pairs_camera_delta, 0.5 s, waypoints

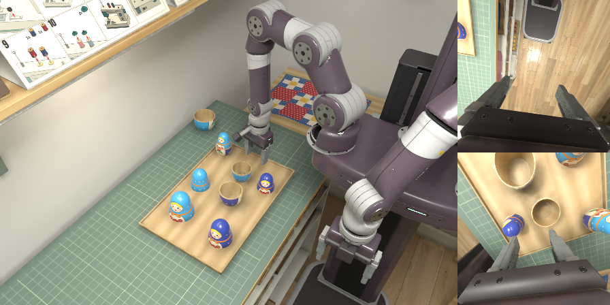R 97 11 1358, -1 72 70, -71 -49 50, 61. L 254 248 859, 0 72 69, 84 38 -39, 94. Base. Camera 1071, 0 -72 -69

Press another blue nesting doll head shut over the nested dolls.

R: position x=+37 y=+52 z=-14 rotation rx=-0.4 ry=+6.7 rz=+6.1 | L: position x=+0 y=-1 z=-1 rotation rx=+0.1 ry=+0.0 rz=+0.0 | base forward=+0 left=+0 turn_left=+0.0
